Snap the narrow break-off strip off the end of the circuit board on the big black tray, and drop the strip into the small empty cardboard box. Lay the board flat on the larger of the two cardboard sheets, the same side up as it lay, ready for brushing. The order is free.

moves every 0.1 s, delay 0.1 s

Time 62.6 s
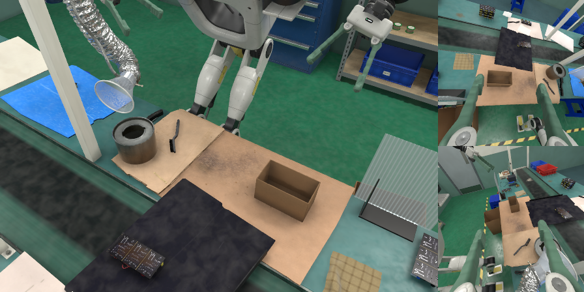C546 R449625500569550447438502422124e349626580 L577626431446573458426484566124e656591525

hold
L495503497
L486508492
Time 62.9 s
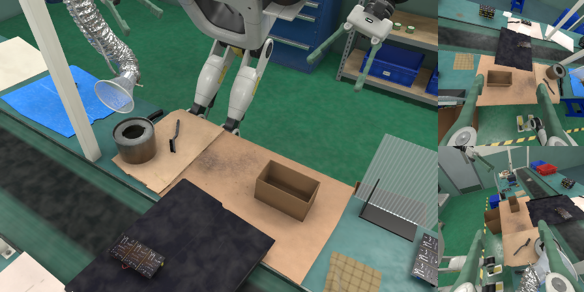C546 R449625500569550447438502422124e349626580 L577626430446573458426484566124e656591525

L476514487500499501500
L469518482
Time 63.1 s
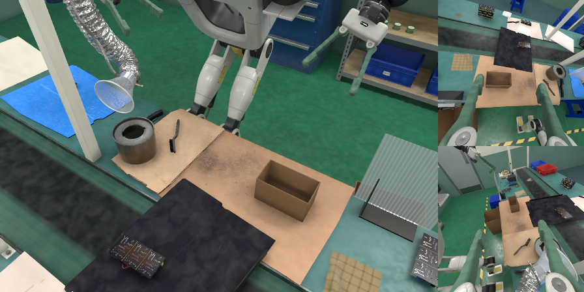C546 R449625500569550447438502422124e349626580 L574628429446573458426484566124e655591522

L464520480499498501500
L460522479498498501500
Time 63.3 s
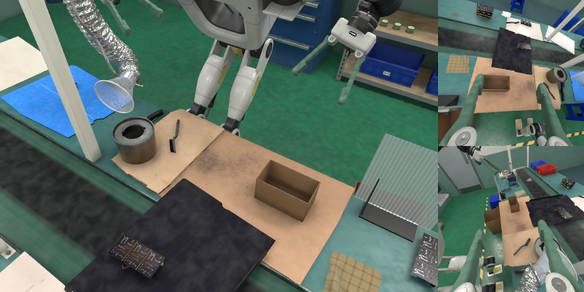C546 R449625500569550447438502422124e349626580 L566633424446573457426483565124e655592515

L459522479498498502500e490512457
L458522478
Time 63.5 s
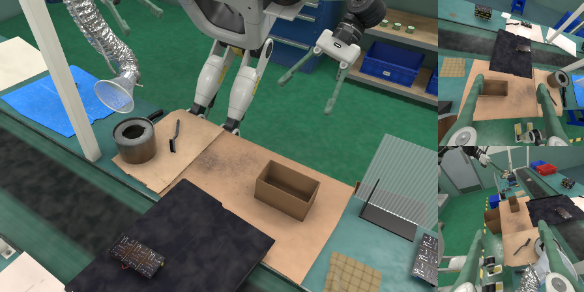C546 R449625500569550447438502422124e349626580 L556638419446572456425483564124e653593506

L459521478499498502500
L459522478498498502500
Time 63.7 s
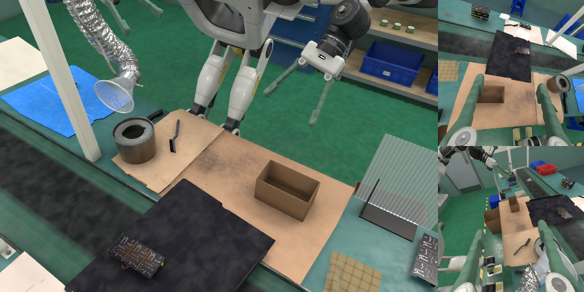C546 R449625500569550447438502422124e349626580 L547643415445571455425482563124e650596495

L458521479498498502500
L458521479499497502500
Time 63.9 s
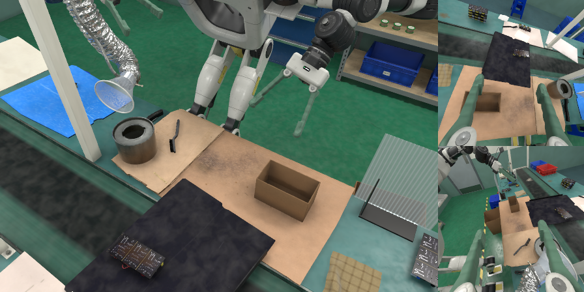C546 R449625500569550447438502422124e349626580 L540646411445570454424482563124e645599485

L458521478498497502500
L459522478
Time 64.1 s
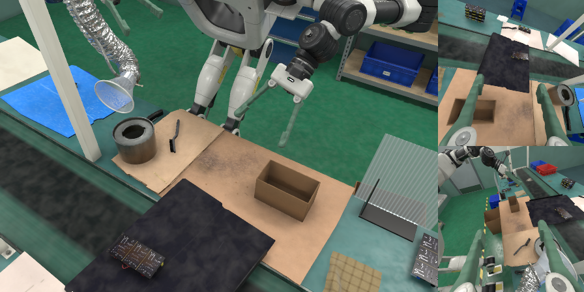C546 R449625500569550447438502422124e349626580 L528652405445569452423481561124e640602475

L459521478498498501500
L458521478498497502500
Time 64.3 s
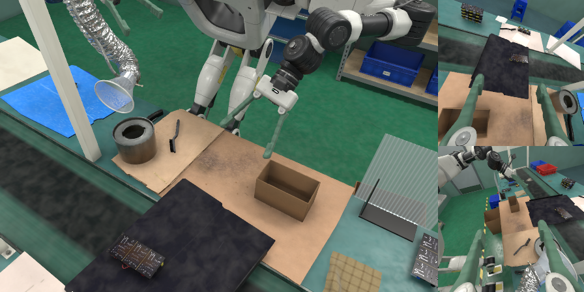C546 R449625500569550447438502422124e349626580 L519657400445568451423481561124e633607467

L458522479498497502500
L459522478498498502500e465519474
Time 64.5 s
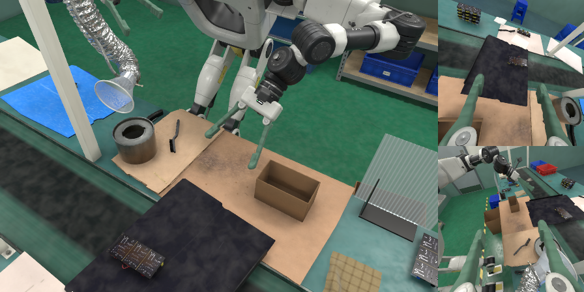C546 R449625500569550447438502422124e349626580 L510662396445566449422480559124e625612459

L459521477498498502500
L459520477498497502500
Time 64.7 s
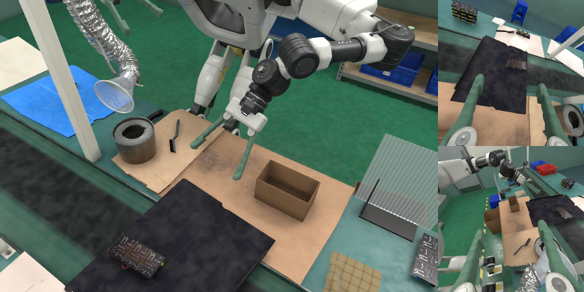C546 R449625500569550447438502422124e349626580 L500667391445565448421480558124e617617453

L459522478499497502500
L459522478499498502500
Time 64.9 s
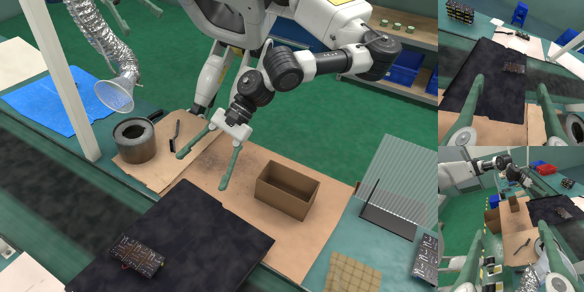C546 R449625500569550447438502422124e349626580 L491672386445564447420479557124e609621448

L459522477498498502500
L460522477498498502500
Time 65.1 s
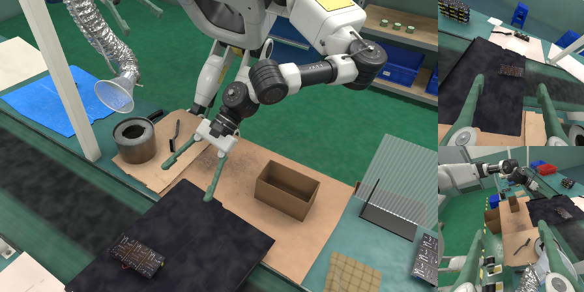C546 R449625500569550447438502422124e349626580 L482677381445563446420478556124e600626445

L460523477498498502500
L461523476498498502500e459515493
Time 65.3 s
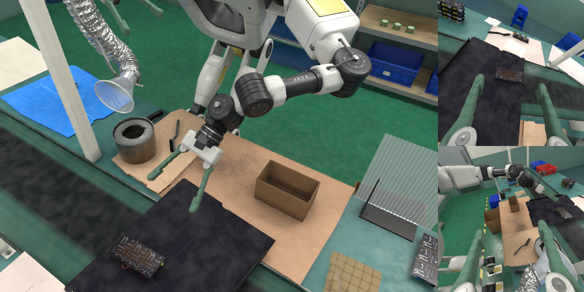C546 R449625500569550447438502422124e349626580 L472682377445562445420477555124e591631442

L462524476498498501500e458513494
L462523475498498502500e456513496
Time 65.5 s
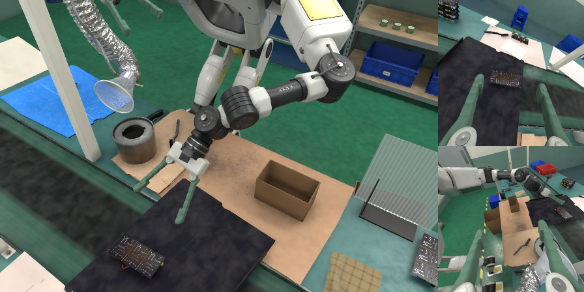C546 R449625500569550447438502422124e349626580 L464687371445561443419477554124e581634441

L465524476498498502500
L469522477498498501500
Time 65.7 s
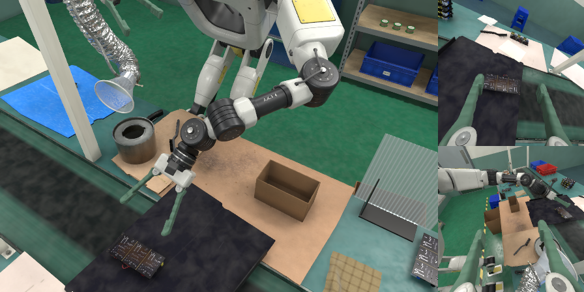C546 R449625500569550447438502422124e349626580 L455693366445560442419476553124e571637440

L475520480
L480516482499499501500
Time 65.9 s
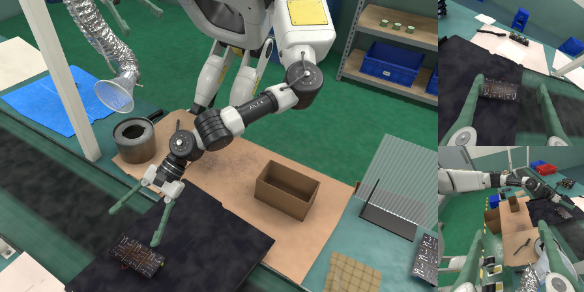C546 R449625500569550447438502422124e349626580 L448698362445560441418477553124e562640440

L486512485
L492509490
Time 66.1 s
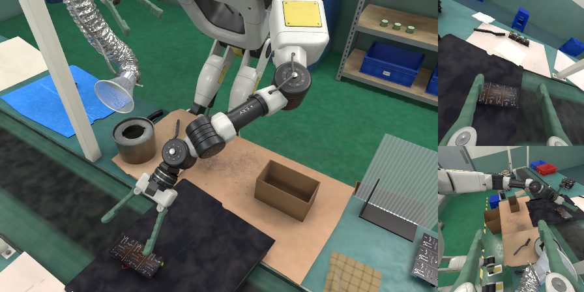C546 R449625500569550447438502422124e349626580 L444702359445559441418476553124e554641441

L496505493
hold
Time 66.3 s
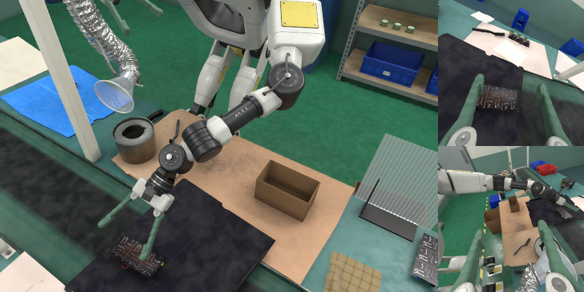C546 R449625500569550447438502422124e349626580 L443704357445559441418476552124e550642441

L500501498
L500500499
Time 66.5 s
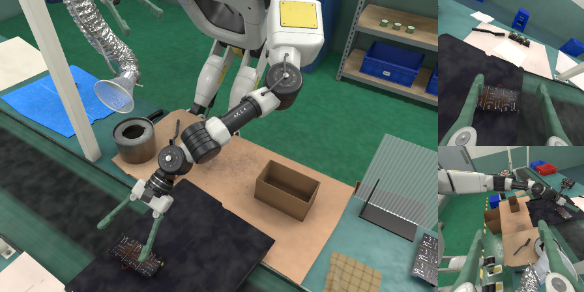C546 R449625500569550447438502422124e349626580 L442704356445559441418476552124e549642442

hold
hold
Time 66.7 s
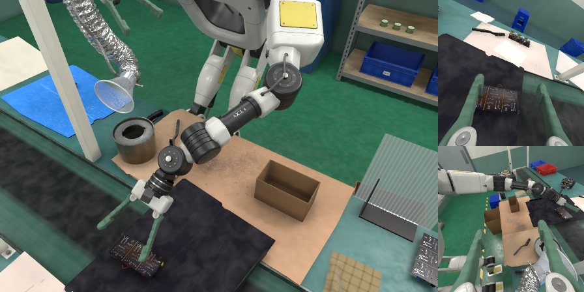C546 R449625500569550447438502422124e349626580 L442704356445559441418476552124e549642442

L500501498
L498506492
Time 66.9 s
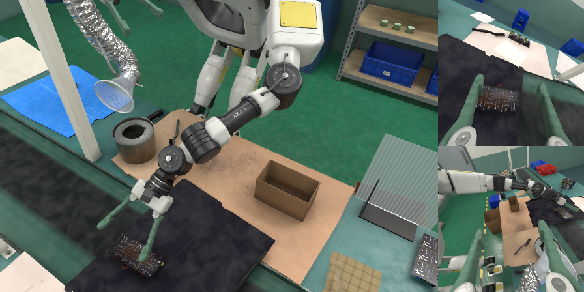C546 R449625500569550447438502422124e349626580 L442704356445559441418476552124e549642442

L495512486499500501500
L493517483498499501500
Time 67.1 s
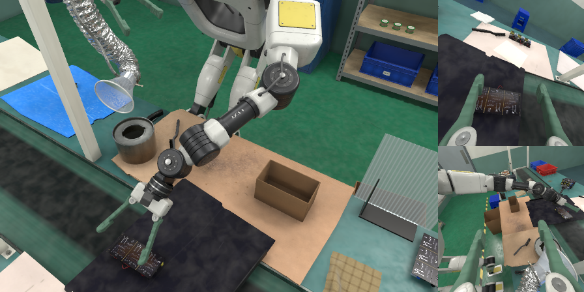C546 R449625500569550447438502422124e349626580 L442706353445558441418476552124e547642442

L493521483498499501500
L494521486
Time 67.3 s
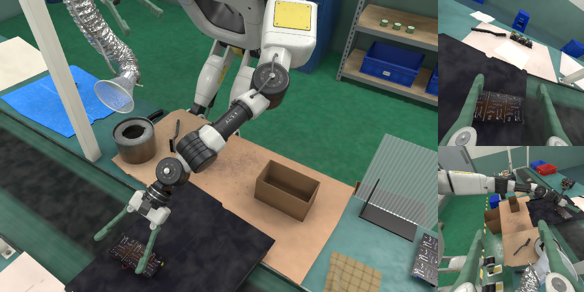C546 R449625500569550447438502422124e349626580 L440710350445557440418476552124e541643444

L496520491499499501500
L497516495
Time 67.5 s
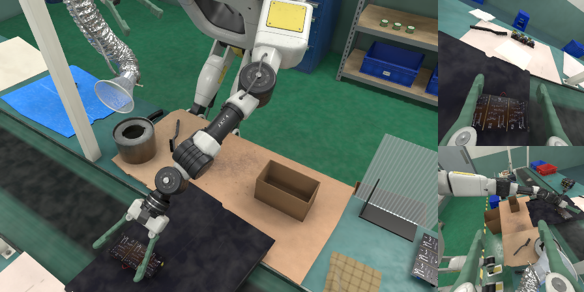C546 R449625500569550447438502422124e349626580 L439715347444556439418476553124e532644446

L499512498
L504505503500501499500
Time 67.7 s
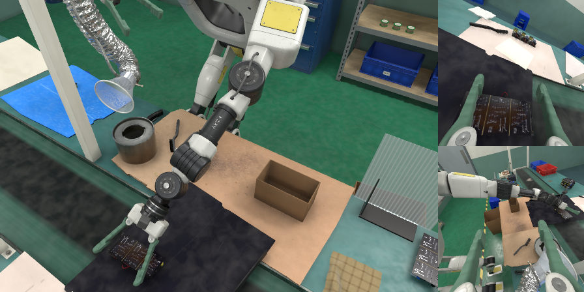C546 R449625500569550447438502422124e349626580 L438718346444556439418475552124e525645450

L508502508501502499500
L512501512502505499500
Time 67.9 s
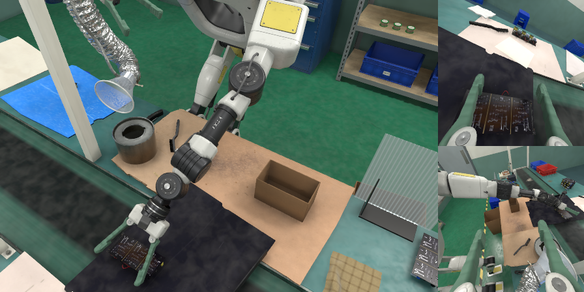C546 R449625500569550447438502422124e349626580 L439719347444557440419476553124e526645450

R501500500 L512501517503509497500
L513502520504512495500
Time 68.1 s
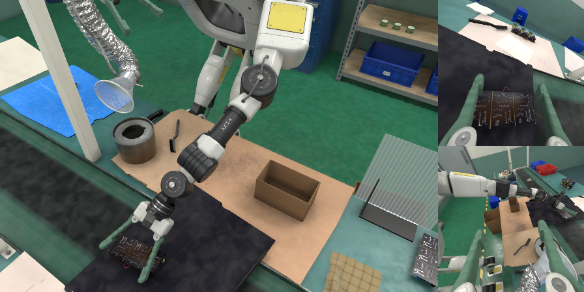C546 R449625500569550447438502422124e349626580 L442719350442558443421476556124e534646447

L512502521504514495500
L513502521504515495500
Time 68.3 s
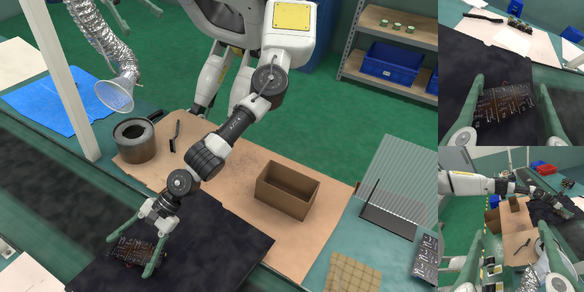C546 R449625500569550447438502422124e349626580 L445719355439562450426478563124e541645445

L513502521504516494500
L512503520502516494500
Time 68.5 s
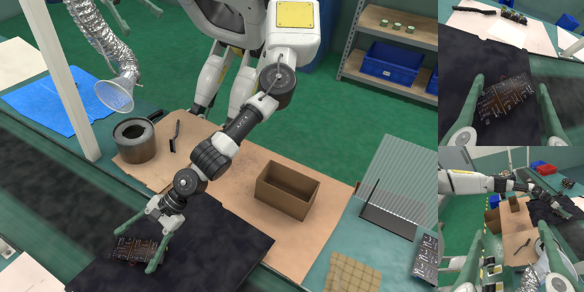C546 R449625500569550447438502422124e349626580 L448720359437566459433479571124e546643443

L510504520500516493500
L510505518498515493500
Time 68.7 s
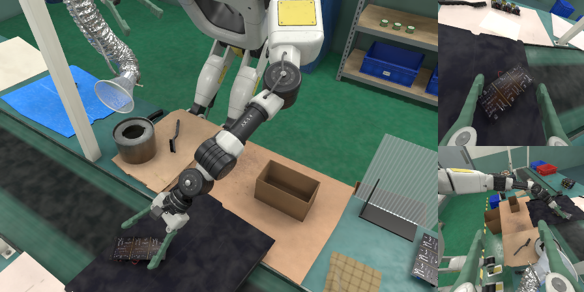C546 R449625500569550447438502422124e349626580 L450720364436569467441482579124e549641441

L510505517496515494500
L511505516494515494500
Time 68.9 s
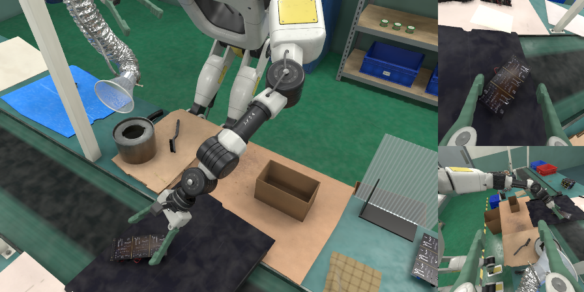C546 R449625500569550447438502422124e349626580 L452721368436571472449487585124e551639440

L511504516494515494500
L509504515495513495500
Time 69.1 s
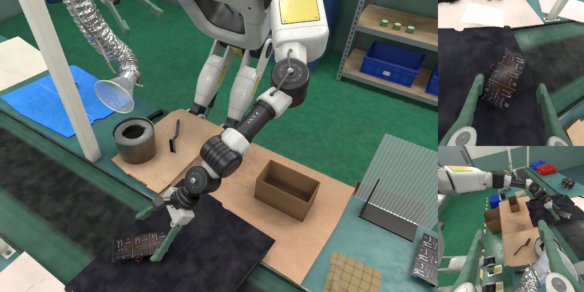C546 R449625500569550447438502422124e349626580 L455722371436573476459494591124e554637440

L507503513497508497500
L505502509498504499500
